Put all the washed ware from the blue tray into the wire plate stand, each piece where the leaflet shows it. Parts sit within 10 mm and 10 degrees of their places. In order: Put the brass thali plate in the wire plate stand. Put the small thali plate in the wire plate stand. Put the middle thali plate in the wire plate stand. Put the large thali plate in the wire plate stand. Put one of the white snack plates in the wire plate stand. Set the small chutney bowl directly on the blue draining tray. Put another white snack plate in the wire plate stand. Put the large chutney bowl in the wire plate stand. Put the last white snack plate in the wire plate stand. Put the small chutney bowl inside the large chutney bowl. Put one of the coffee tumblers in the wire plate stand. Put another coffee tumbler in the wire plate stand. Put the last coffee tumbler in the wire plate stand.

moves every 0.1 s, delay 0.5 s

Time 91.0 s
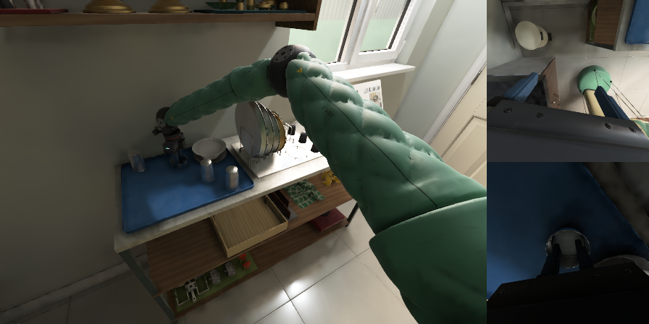C539 R425640422500600500512500599028e531529371 L353570292501600499597499524110e311553179

R513490497516508496500e497490496
R514491497516508496500e496492496
R514490496516509495500e493495497
R513489495515509495500e492498498
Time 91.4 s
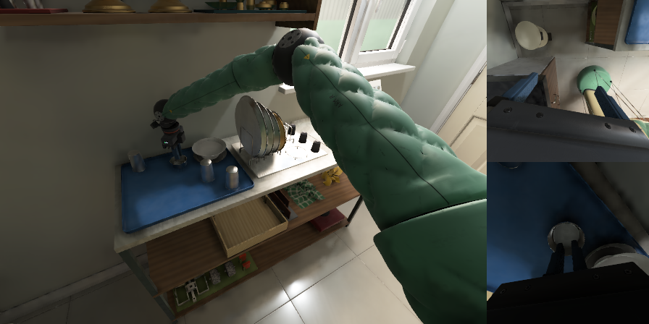C539 R426631422500600507515493599015e533520370 L353570292501600499597499524110e311553179

R513488495515508494500e491500498
R515488495515508493500e490503499
R515488494516508493500e490506500
R515490495515508493500e488508500
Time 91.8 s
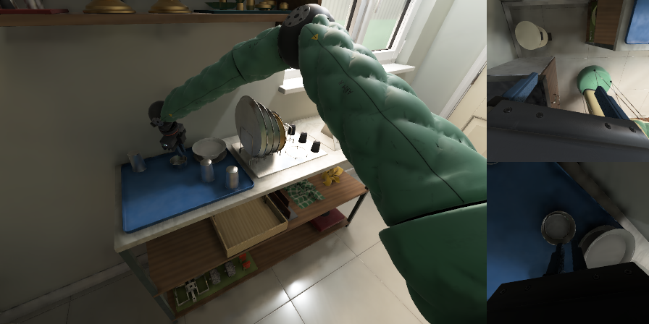C539 R432626422508595529526470592015e534511367 L353570292501600499597499524110e311553179

R515498497513508493500e483511500
R514505499511507493500e484518503
R511511502508505495500e491526507
R508515504e494525507
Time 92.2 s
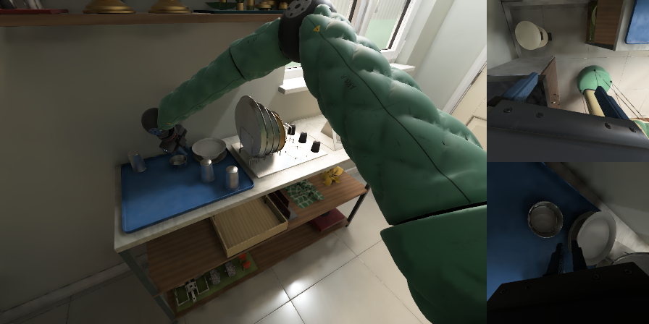C539 R437622420521585548533448579015e533508366 L353570292501600499597499524110e311553179

R506510503501501499500e494517504
R503502500e493511502
hold
hold
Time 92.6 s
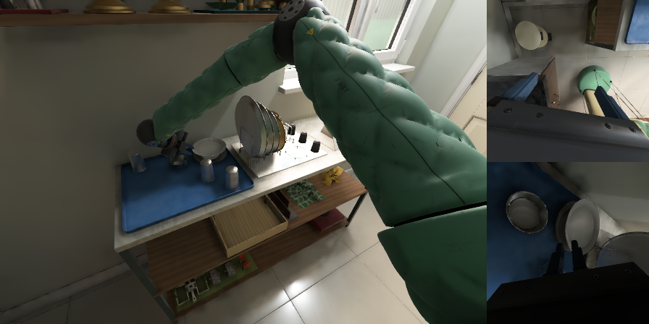C539 R443621420535572561535430562015e530511366 L353570292501600499597499524110e311553180

R505503503
R508508508
R510510511e504521507
R509509510e510529510
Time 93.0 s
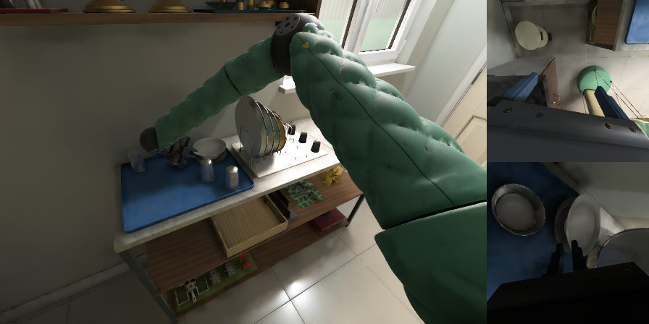C539 R445625421538569562535427559015e530516368 L353570292501600499597499524110e311553179

R509509509e507525508
R506508508e499517504
R503503504501500500500e495512502
Re495509501
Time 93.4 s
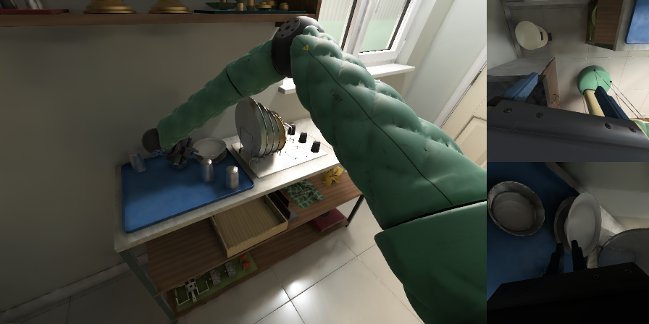C539 R447627423538569562535427559015e531517369 L353570292501600499597499524110e311553180

R501498499
R501499499500500500485
hold
hold
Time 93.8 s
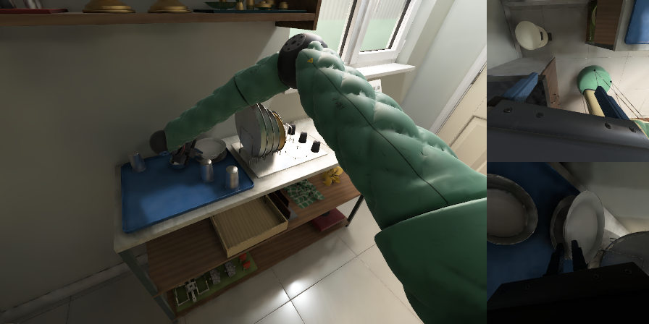C539 R449632427538569562535427559015e535524371 L353570292501600499597499524110e311553179

hold
R501499499
hold
R501498499
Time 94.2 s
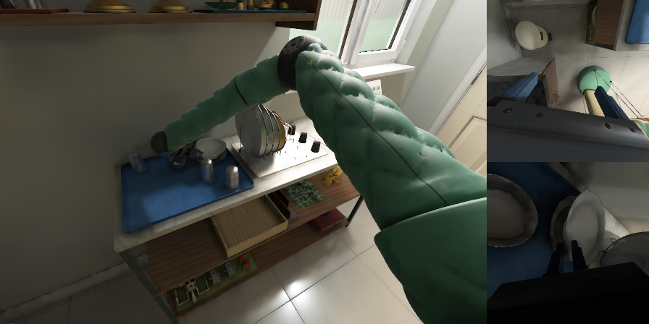C539 R450632427538568562535427559015e536525372 L353570292501600499597499524110e311553179

R501493499
R502485499
R503478500
R502476499
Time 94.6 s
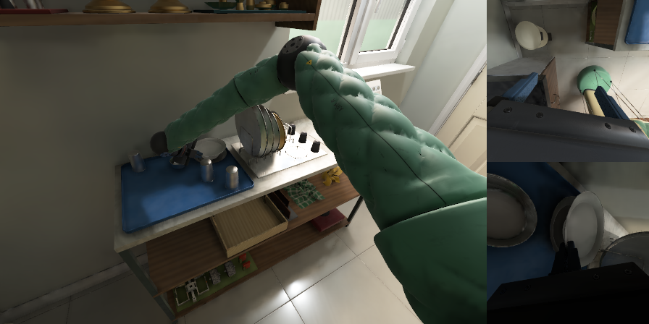C539 R450632427539568563534426559003e535525372 L352570292501600499597499524110e311553179

R501479499
R501484499
R501491499
hold
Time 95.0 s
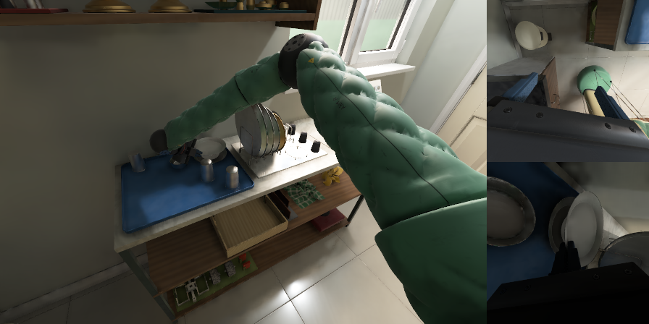C539 R450629427538568562535427559003e537523371 L353570292501600499597499524110e311553179

hold
hold
R505490494499500502500
R510482488497501503500
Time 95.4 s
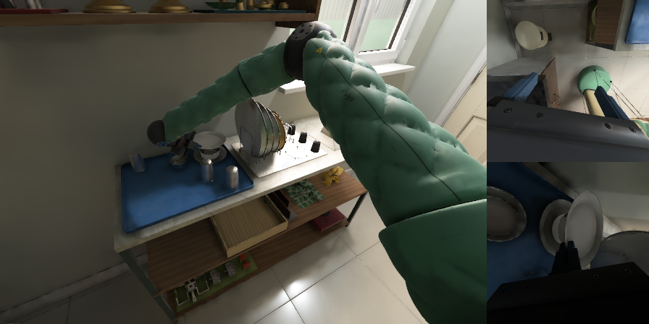C539 R450621427538568562535427559003e538519371 L352570292501600499597499524110e311553179

R519479478494502505500e524487499
R526481468491503508500
R531481462490504510500
R534483459489504510500
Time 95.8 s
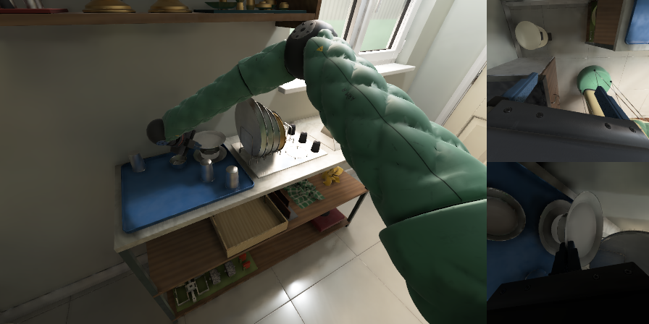C539 R450621427538569562535427559003e539518370 L353570292501600499597499524110e311553179

R534485457488504510500
R533487458487504511500e553501496
R535488459488503512500e556503493
R539488459488503512500e561506490
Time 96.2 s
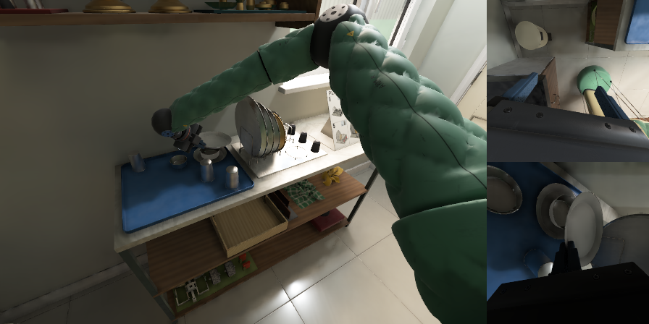C539 R458613416533578553543437565003e552512370 L353570292501600499597499524110e311553179

R542490461488504512500e563511487
R544490463489504512500e565512483
R545490468489504512500
R546490472490504512500
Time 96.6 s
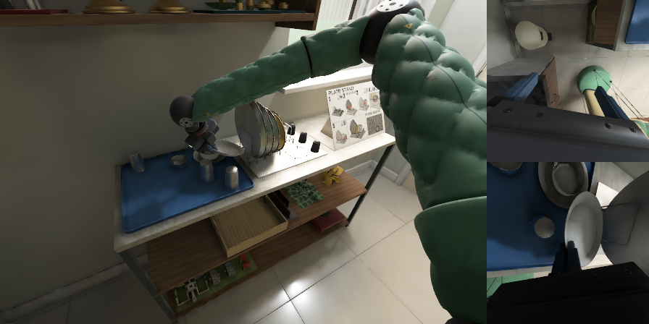C539 R472607398521590537555457572003e576510368 L352570292501600499597499524110e311553179

R547493478491504512500
R548495483491504512500e566525466
R551495489491504512500e566525460
R553494496493505512500e562527456
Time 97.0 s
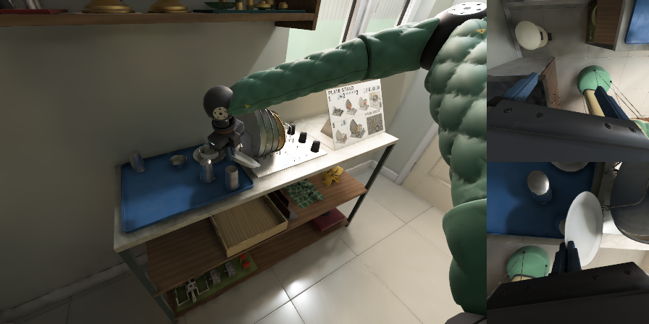C539 R490602382505598521565480574003e605512362 L352569292501600499597499524110e311553179

R552493504494505511500e555528456
R549493512495504511500e545524458
R545491522496504510500
R540490530497504508500
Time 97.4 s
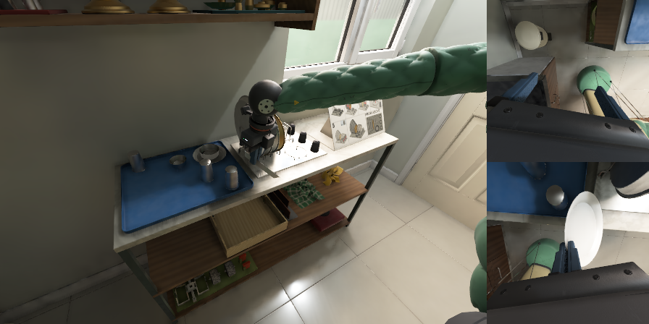C539 R509600374488599508571503571003e636521348 L352569292501600499597499524110e310553179

R538490537497504507500
R536490539498504507500
R533489542499504506500
R530488543499504506500e500500500
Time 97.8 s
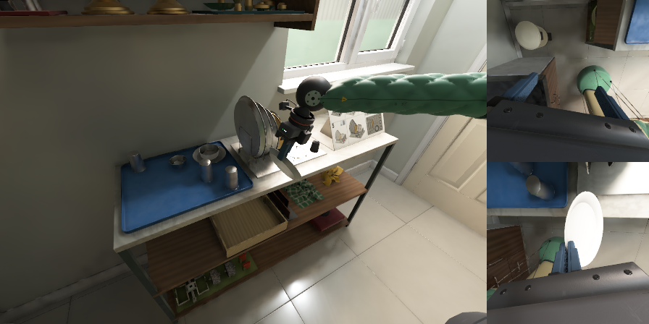C539 R530597378471596501573521565003e661533328 L351570293501600499597499524110e310553179

R528487545500503506500
R526486546500503507500
R522487546499502509500
R517486548499501510500
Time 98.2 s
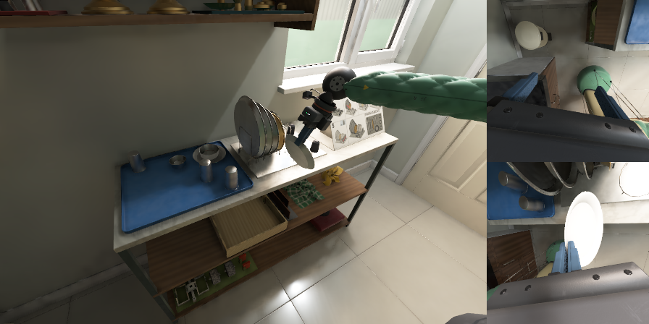C539 R546593394461592499574532559003e670539318 L351570293501600499597499524110e310553179

R505486549499500512500e480498527
R494486550498498514500
R488490547499497513500
R487496540499497511500
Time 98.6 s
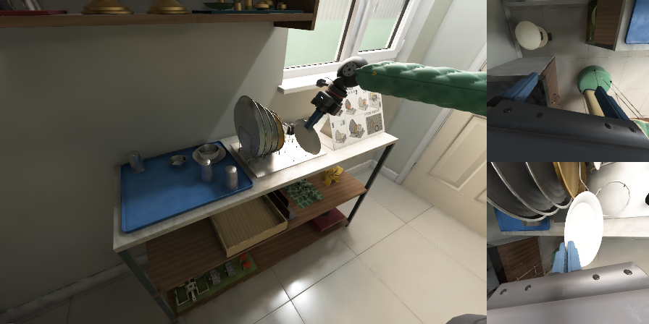C539 R558587414451587499572541555003e670540318 L351569293501600499597499524110e310553179

R489501530500498507500
R493505519500499503500
R497503508500500502500
hold
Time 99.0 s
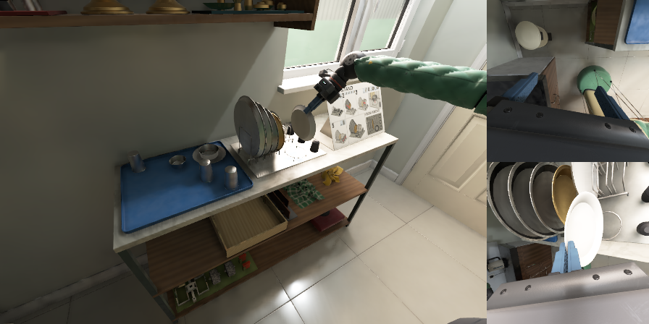C539 R558582436436577495562556555003e662540328 L351570292501600499597499524110e310553179

hold
R501498499
hold
hold
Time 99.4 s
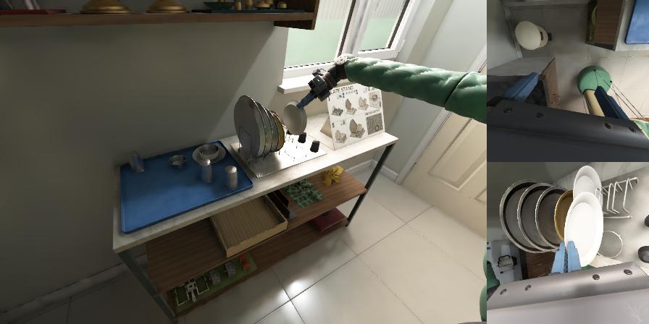C539 R554583448430571492555561556003e654543338 L351570292501600499597499524110e310553178

R500499499
R500499499
R500499499
hold
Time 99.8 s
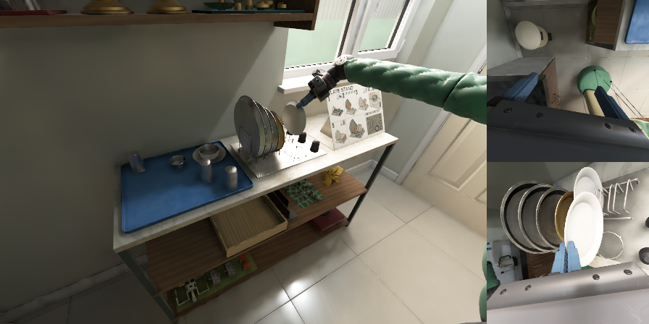C539 R554583448429570492555562556003e653543338 L351569292501600499597499524110e310553179

hold
R499504504
R497509508500501501500
R494511510e486503514
R494510511
R494510512
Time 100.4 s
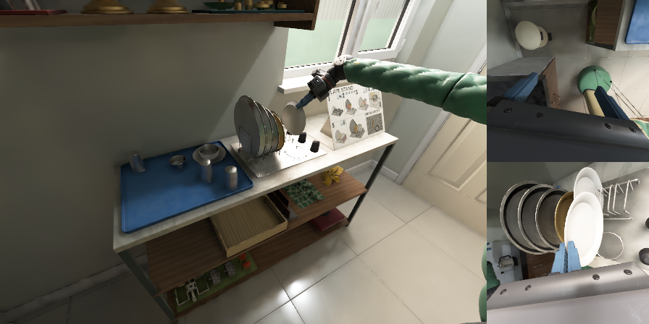C539 R554583448429570492555562556003e653543339 L351570292501600499597499524110e310553179

R494510514
R491511518
R489514522
R489515521
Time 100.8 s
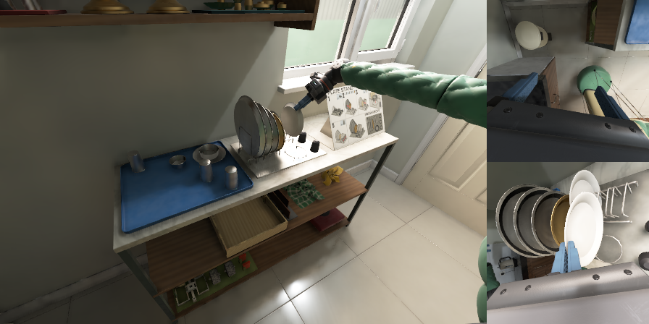C539 R553586451429570492555562556003e650544341 L351570292501600499597499524110e310553179

R492514517
R495510512
R497507506
R499507502
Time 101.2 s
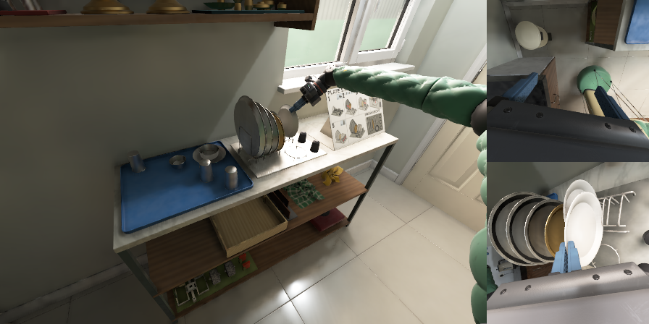C539 R549592458429570492555562556003e644546347 L351570292501600499597499524110e310553179

R500507501
R500504501
hold
hold
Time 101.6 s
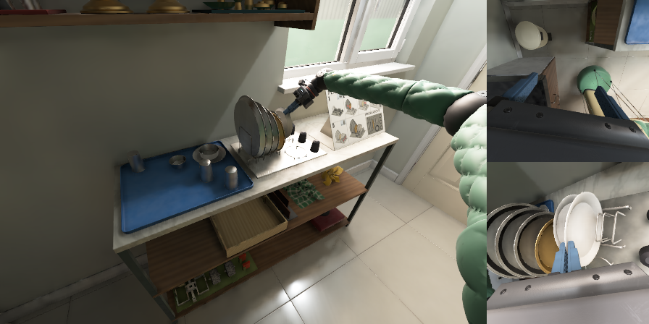C539 R545599466429570492555562556003e637549352 L351570292501600499597499524110e310553178

hold
hold
hold
R501499499500500500515
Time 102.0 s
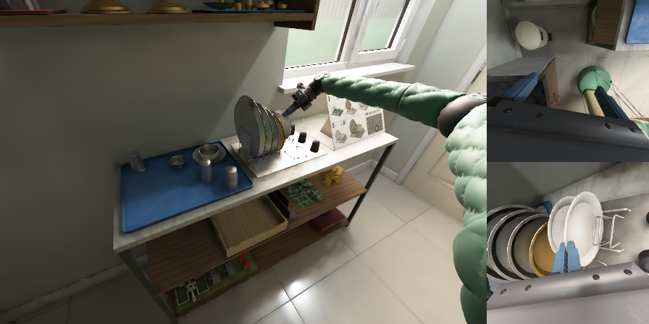C539 R545602467429570493555562556003e635551354 L351570292501600499597499524110e310553178

R501499499500500500510
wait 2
R505495499e494498504
R513487500
R517479491500500498500
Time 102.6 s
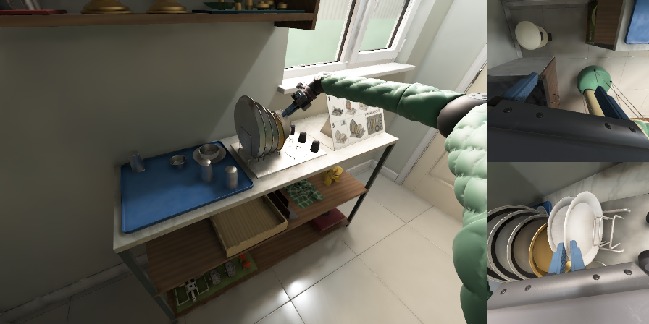C539 R545602467429570493555562556018e635551354 L351570292501600499597499524110e310553178

R514477475500498495500
R509477460501497492500
R505477453501497491500
R500480451501496491500e518481482
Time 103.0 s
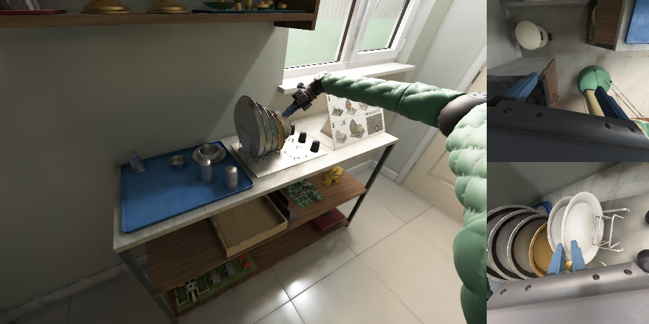C539 R546601467429570493555562556013e635550353 L351570292501600499597499524110e310553178

R494486450501495490500
R488489449501495491536
R484492449501495492500
R480495449501495492500
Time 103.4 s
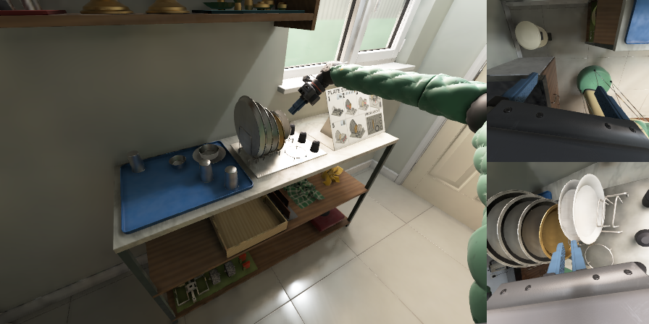C539 R551592456435576492559557558013e643545347 L351570292501600499597499524110e310553178

R477498450502495493500e502488495
R473499451502495493500e499490499
R472498454502495494500e495491503
R470500457502494494500
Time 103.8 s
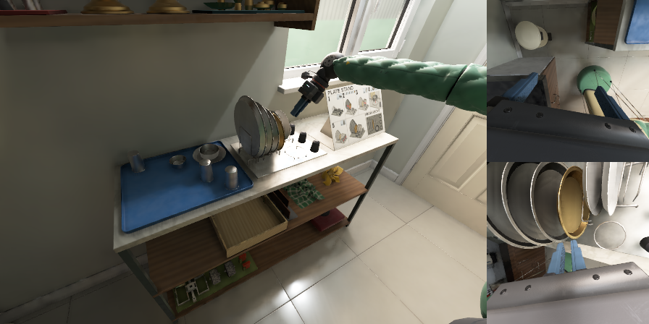C539 R547586435446584490562547563015e653537338 L351570292501600499597499524110e310553179

R469502459502494494500
R466504462502494493500
R462506467503493493500e474485521
R458508476503493493500e464483528
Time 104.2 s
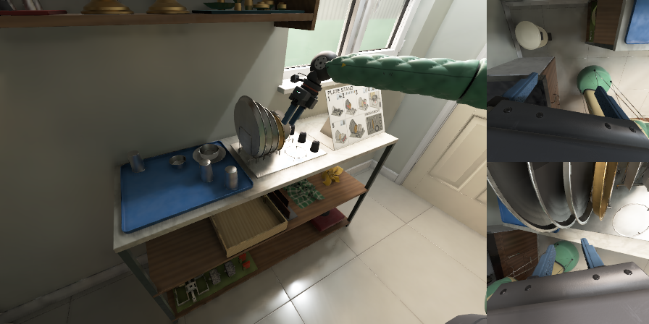C539 R537586414457590490562538568049e656533334 L351570292501600499597499524110e310553179

R455511485503493493500e456485533
R453515496504492493500e450488536
R454517508504492494500e444493537
R456517518503492494500e443497535
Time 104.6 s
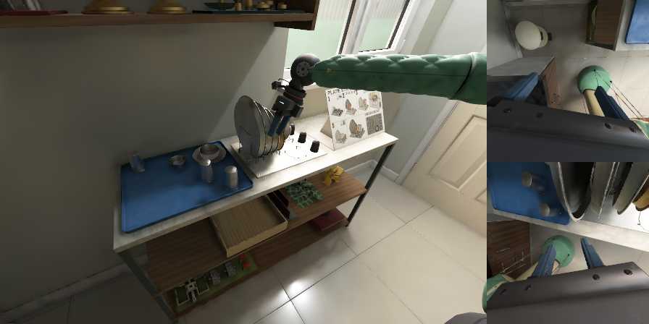C539 R522588396467594490559529575049e652529337 L351570292501600499597499524110e310553179

R458517524503492494500e439500534
R461517529503492495500e442503530
R464517534504492496500e443507527
R469517536503492496500e447511523
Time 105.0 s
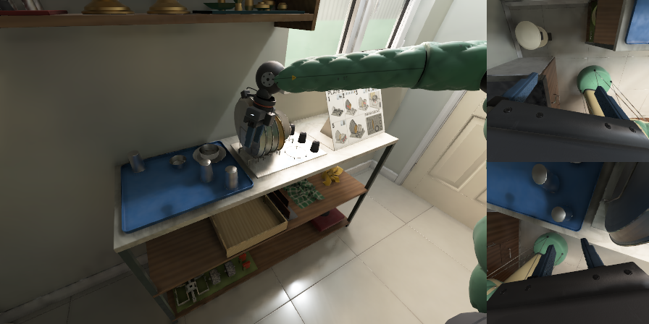C539 R502594392479597492553518583049e635522349 L351570292501600499597499524110e310553179

R472517537503492497500e450513520
R473517540503493497500e450515518
R474518542503493497500e448517517
R475519541503492497500
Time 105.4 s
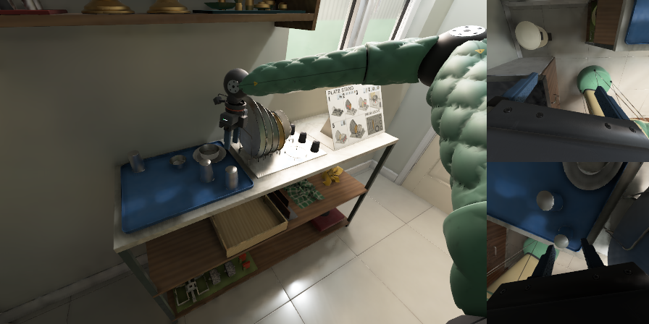C539 R484603403488599494543511589049e612521362 L352570292501600499597499524110e311553179

R478519539503493497500
R481521535503494498500
R484521530502495499500
R489521521502496499500
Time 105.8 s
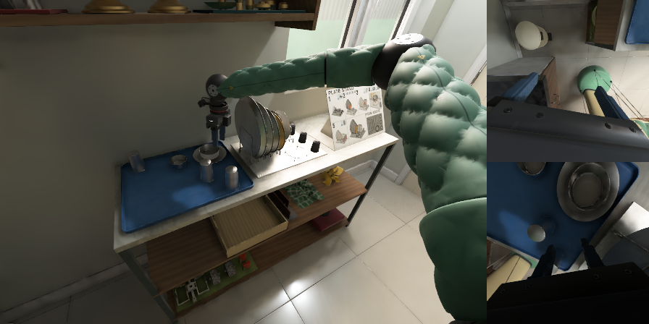C539 R472609417493600496535506594049e591525370 L352570292501600499597499524110e311553179

R494519513
R498513507501499500500
R501505503501499500500
hold
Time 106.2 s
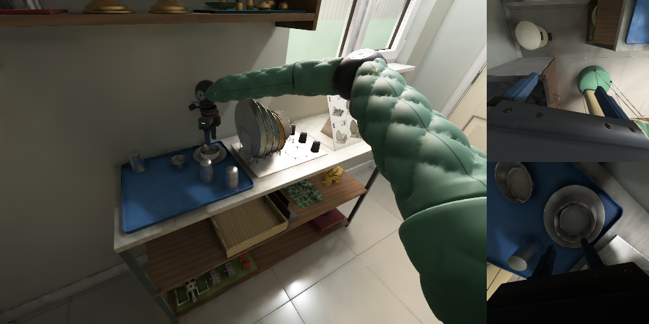C539 R461620435499600498523502597049e573532375 L352570292501600499597499524110e311553179

hold
hold
hold
hold
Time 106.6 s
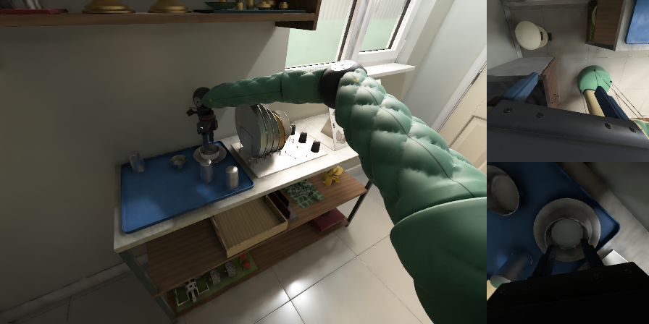C539 R458628440500600499520501598049e565539376 L352570292501600499597499524110e311553179

R502498499
hold
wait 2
Re488497500
Re483485498
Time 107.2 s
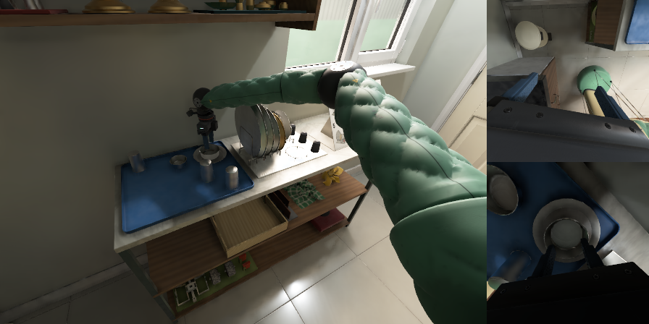C539 R458628441500600500520500598049e565539376 L352570292501600499597499524110e311553179

Re479479497
Re478478496
Re477480496
Re477481495
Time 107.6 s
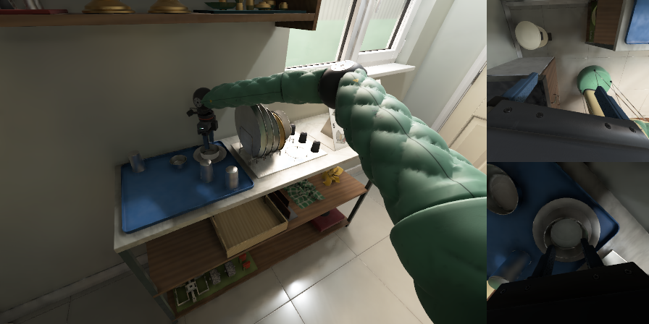C539 R458628441500600500520500598049e565539376 L352570292501600499597499524110e311553179

Re480489497
hold
hold
hold
